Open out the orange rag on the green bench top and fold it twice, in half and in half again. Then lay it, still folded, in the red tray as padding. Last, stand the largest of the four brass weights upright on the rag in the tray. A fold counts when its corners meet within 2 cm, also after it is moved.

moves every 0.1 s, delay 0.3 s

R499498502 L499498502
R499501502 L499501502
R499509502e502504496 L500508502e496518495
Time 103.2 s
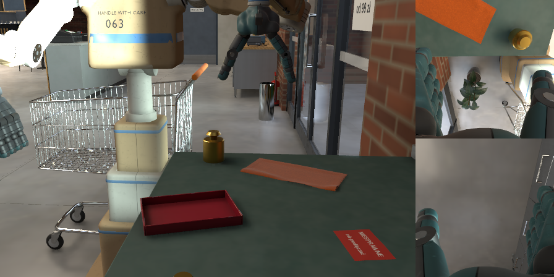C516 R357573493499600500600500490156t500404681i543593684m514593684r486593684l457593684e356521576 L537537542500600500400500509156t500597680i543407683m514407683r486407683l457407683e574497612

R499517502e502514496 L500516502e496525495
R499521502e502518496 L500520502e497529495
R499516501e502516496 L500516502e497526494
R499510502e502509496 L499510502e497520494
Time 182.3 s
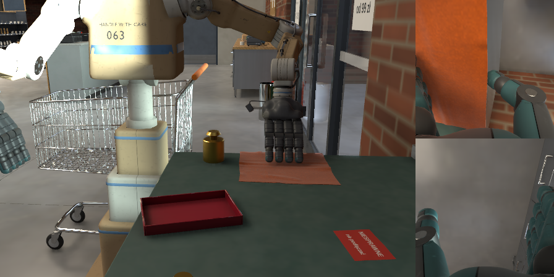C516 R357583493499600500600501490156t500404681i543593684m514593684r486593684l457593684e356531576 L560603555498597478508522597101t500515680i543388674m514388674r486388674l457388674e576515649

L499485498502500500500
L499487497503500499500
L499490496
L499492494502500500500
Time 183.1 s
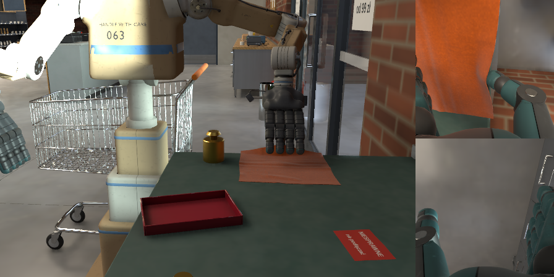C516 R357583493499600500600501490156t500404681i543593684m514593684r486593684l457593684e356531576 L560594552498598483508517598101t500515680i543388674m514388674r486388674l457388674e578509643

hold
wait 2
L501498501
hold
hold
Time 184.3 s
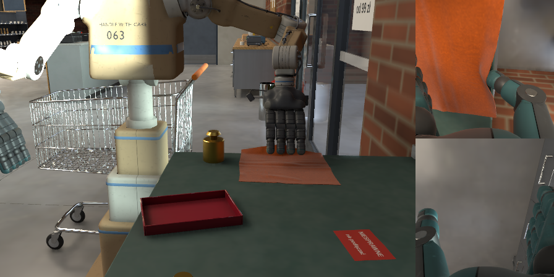C516 R357583493499600500600501490156t500404681i543593684m514593684r486593684l457593684e356531576 L560594551498599483508517598095t500515680i543394677m514394677r486394677l457394677e578511642

Li500517506m500517506r500517506l500517506
Li500518505m500518505r500518505l500518505
Li500518504m500518504r500518504l500518504
Li500518504m500518504r500518504l500518504
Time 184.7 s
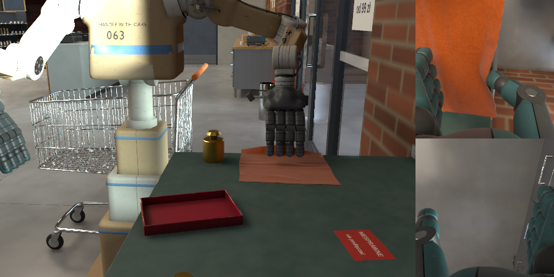C516 R357583493499600500600501490156t500404681i543593684m514593684r486593684l457593684e356531576 L560594551498599483508517598079t500515680i543410684m514410684r486410684l457410684e578511642

Li500518503m500518503r500518503l500518503
Li500518502m500518502r500518502l500518502
Li500518501m500518501r500518501l500518501
Li500494497m500494497r500494497l500494497
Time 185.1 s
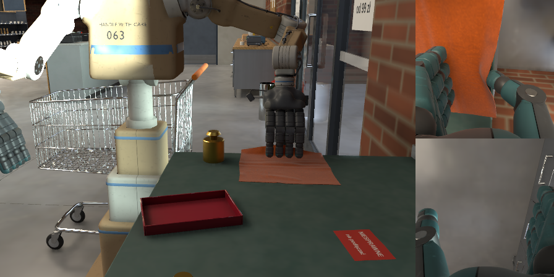C516 R357583493499600500600501490156t500404681i543593684m514593684r486593684l457593684e356531576 L560594551498599483508517598056t500515680i543433691m514433691r486433691l457433691e578511642

Li500507499m500507499r500507499l500507499
Li500518499m500518499r500518499l500518499
Li500518500m500518500r500518500l500518500
Li500518499m500518499r500518499l500518499
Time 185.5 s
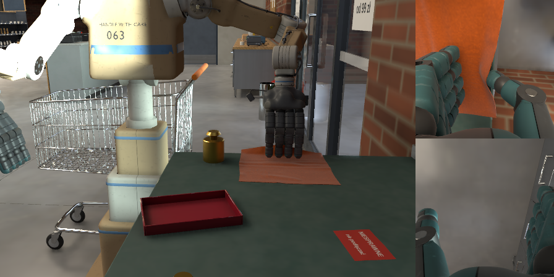C516 R357583493499600500600501490156t500404681i543593684m514593684r486593684l457593684e356531576 L560594551498599483508517598044t500515680i543445691m514445691r486445691l457445691e578511642

Li500518497m500518497r500518497l500518497
Li500517497m500517497r500517497l500517497
Li500517496m500517496r500517496l500517496
Li500517495m500517495r500517495l500517495
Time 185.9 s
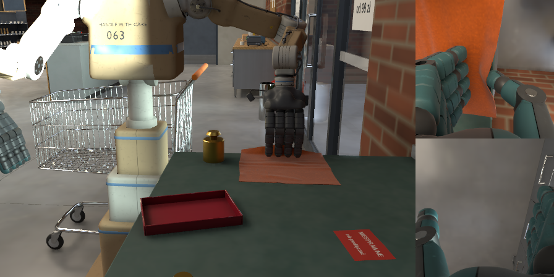C516 R357583493499600500600501490156t500404681i543593684m514593684r486593684l457593684e356531576 L560594551498599483508517598027t500515680i543462691m514462691r486462691l457462691e578511642

Li500517495m500517495r500517495l500517495
Li500514495m500514495r500514495l500514495
Li500509495m500509495r500509495l500509495
Li500506496m500506496r500506496l500506496
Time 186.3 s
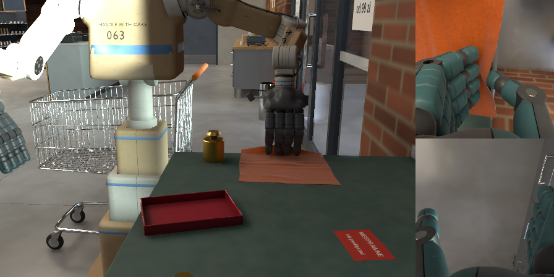C516 R357583493499600500600501490156t500404681i543593684m514593684r486593684l457593684e356531576 L560594551498599483508517598007t500515680i543482687m514482687r486482687l457482687e578511642

Li500505496m500505496r500505496l500505496
Lt500484493i500506496m500506496r500506496l500506496
Li500506496m500506496r500506496l500506496
Lt500484492i500506495m500506495r500506495l500506495
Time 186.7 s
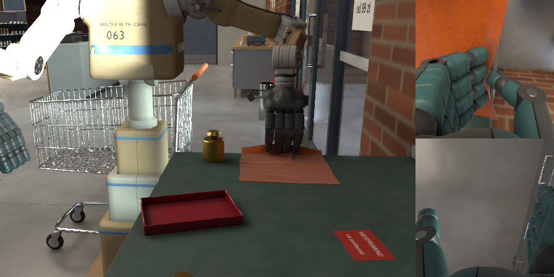C516 R357583493499600500600501490156t500404681i543593684m514593684r486593684l457593684e356531576 L560594551498599483508517598000t500516681i543494682m514494682r486494682l457494682e578511642

hold
Li500507495m500507495r500507495l500507495
Li500509494m500509494r500509494l500508494
Ll500509494
Li500509494m500509494r500509494
Lm500510494r500510494l500509494
Li500510494l500510494
Lm500510494r500510494
Li500510494l500510494
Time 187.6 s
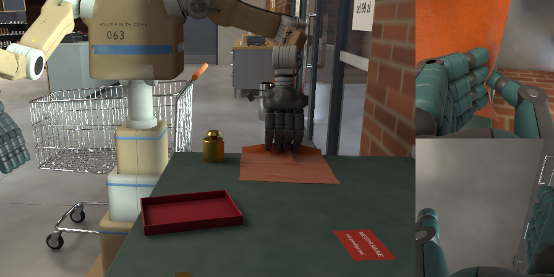C516 R357583493499600500600501490156t500404681i543593684m514593684r486593684l457593684e356531576 L560594551498599483508517598000t500515679i543496678m514496678r486496678l457496678e578511642

hold
L500497500501500499500
L500497498505500499500m500510494r500510494
L499497495509500499500
L499497490515500499500
L499496486518500498500i500510494l500510494
L497496483518500498500
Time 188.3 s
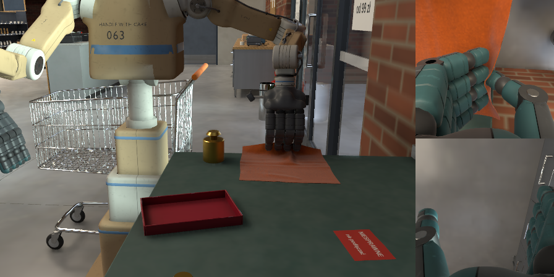C516 R357582493499600500600501490156t500404681i543593684m514593684r486593684l457593684e356531576 L560594550499599488509512599000t500515679i543496678m514496678r486496678l457496678e577513641

L496496482514500498500
L496496481509500499500
L497496481504500499500
L497496480
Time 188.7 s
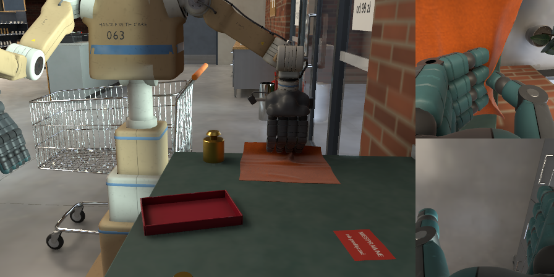C516 R357583493499600500600501491156t500404681i543593684m514593684r486593684l457593684e356531576 L560593544500599512508488599000t500515679i543496678m514496678r486496678l457496678e566531622

L497496479500500499500
L497495479
L497494479500501499500
L498493479
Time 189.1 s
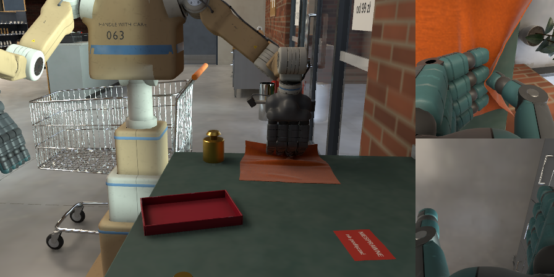C516 R357583493499600500600501490156t500404681i543593684m514593684r486593684l457593684e356531576 L558592533501598519508481598000t500515679i543496678m514496678r486496678l457496678e556536605

L497492480500500499500
L497491480
L497491480
L498491481
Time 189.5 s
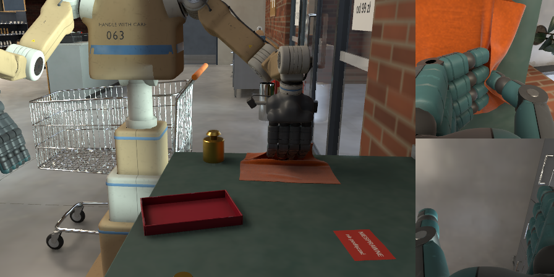C516 R357583493499600500600501490156t500404681i543593684m514593684r486593684l457593684e356531576 L557590525501598520509480598000t500515679i543496678m514496678r486496678l457496678e551535597

L498492484
L498494489
L499495495
L499496499
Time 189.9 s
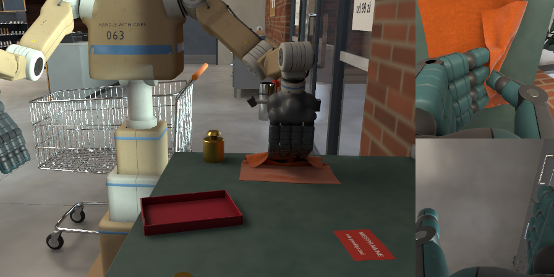C516 R357583493499600500600501490156t500404681i543593684m514593684r486593684l457593684e356531576 L557588516501598520509480598000t500515679i543496678m514496678r486496678l457496678e545532587

hold
hold
hold
hold
hold
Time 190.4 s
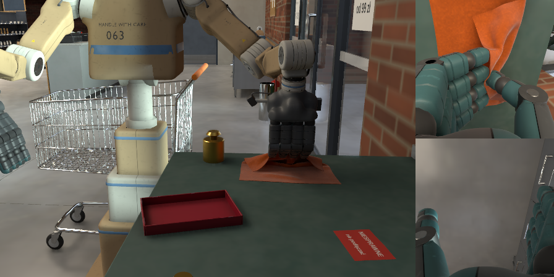C516 R357583493499600500600501490156t500404681i543593684m514593684r486593684l457593684e356532576 L556587513502598520509480598000t500515679i543496678m514496678r486496678l457496678e543530583

L498498502
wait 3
L499497498
L499497494
L498497488
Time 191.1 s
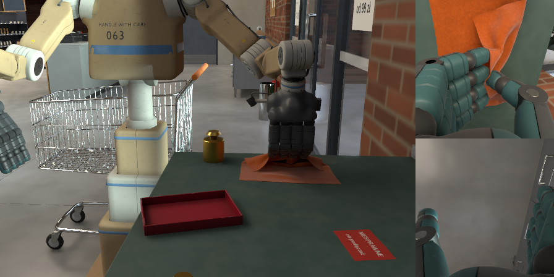C516 R357583493499600500600501490156t500404681i543593684m514593684r486593684l457593684e356531576 L556587513502598520509480598000t500515679i543496678m514496678r486496678l457496678e543531583

L497497483
L496498480499500500500
L496498480498500500500
L497498482496500500500
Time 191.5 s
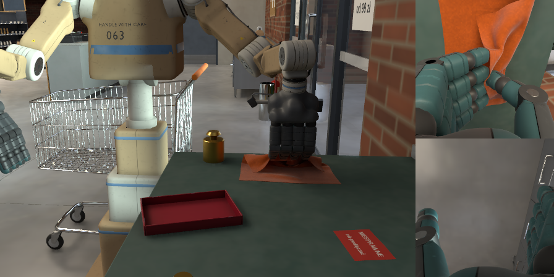C516 R357583493499600500600501490156t500404681i543593684m514593684r486593684l457593684e356531576 L556587509501598520509480598000t500515679i543496678m514496678r486496678l457496678e541529580

L498499485495500499500
L498499490495500499500
L498498494496500500500
L498498498
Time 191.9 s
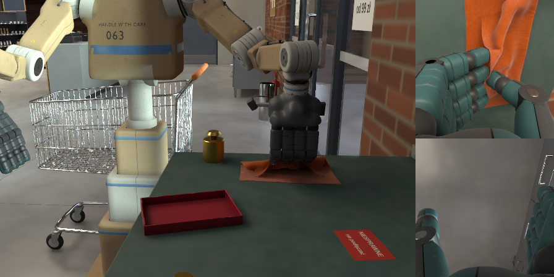C516 R357583493499600500600501490156t500404681i543593684m514593684r486593684l457593684e356532576 L555587500501599517509483598000t500515679i543496678m514496678r486496678l457496678e535522571

hold
hold
L499497503
hold
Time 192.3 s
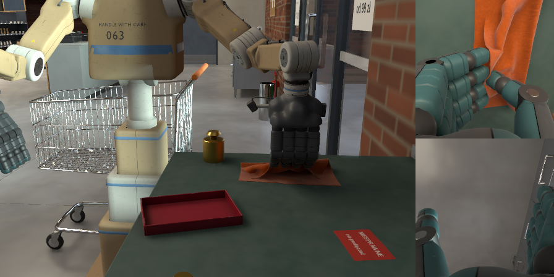C516 R357583493499600500600501490156t500404681i543593684m514593684r486593684l457593684e356532576 L555588496501599513509487599000t500515679i543496678m514496678r486496678l457496677e534521570

hold
L498499503
L498501502
L498504501499501500500
L498506500498502500500
L498508500498503500500
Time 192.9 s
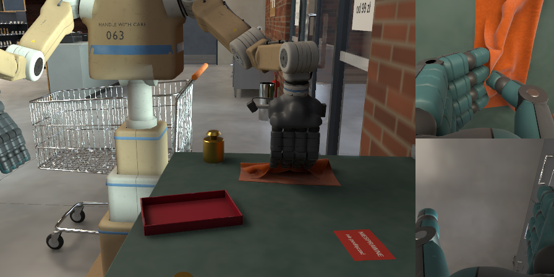C516 R357583493499600500600501490156t500404681i543593684m514593684r486593684l457593684e356532576 L555588496501599513509487599000t500515679i543496678m514496678r486496678l457496677e533521569

L498508501
L498505501498501500500
L498501501
L499499502
